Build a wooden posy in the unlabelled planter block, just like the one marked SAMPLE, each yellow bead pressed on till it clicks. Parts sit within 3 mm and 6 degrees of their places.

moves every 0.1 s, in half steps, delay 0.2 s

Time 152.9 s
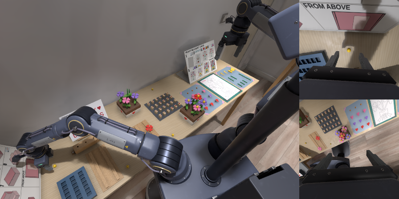C546 R606601429500600500595500530110e639556359 L377717331500600500461500592063e445620335

hold
hold
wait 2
L502496501
hold
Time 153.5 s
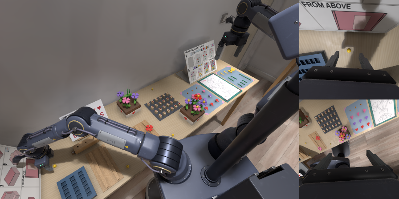C546 R606601428500600500595500530110e639556359 L377717331500600500461500592063e445620335

hold
L504498498
hold
hold
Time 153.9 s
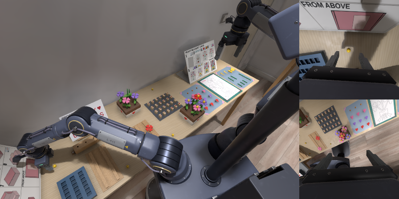C546 R606601428500600500595500530110e639556359 L377717331500600500461500592063e445620335

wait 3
L503510500500498500466
L504526498
L504536498
L502536497
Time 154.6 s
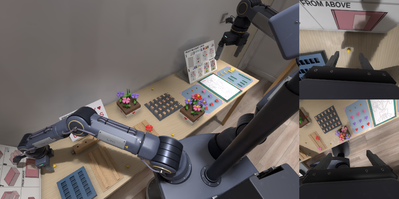C546 R606601428500600500595500530110e639556359 L377719331500600500460500592063e445620335

L501530498
L503524500500498500500
L503512500
L503506500
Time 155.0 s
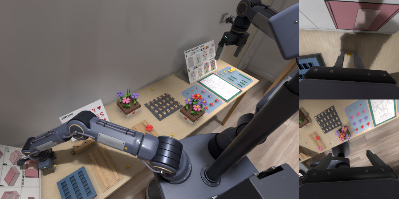C546 R606601428500600500595500530110e639556359 L377726331500600500460500591029e444626335

hold
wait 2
L501498498500500500471
hold
hold
